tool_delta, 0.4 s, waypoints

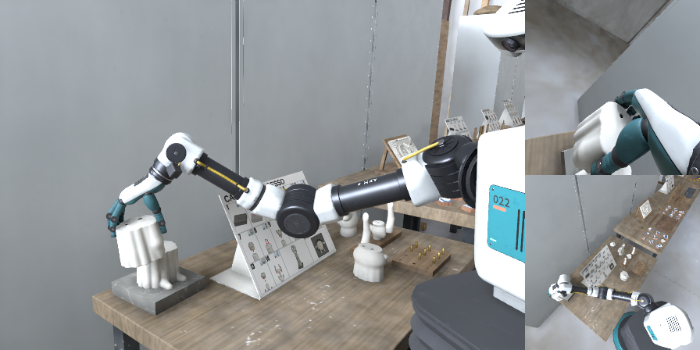R -294 360 960, -3 100 4, -97 -2 -23, 96, tips 15 -13 122, 21 99 124, 4 97 126, -13 90 122, -28 86 109. Base. Camera 585, 0 22 97, 100 -1 0

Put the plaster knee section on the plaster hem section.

R416498472485507483484t498530504i499481502m501478498r500497500 B500500500
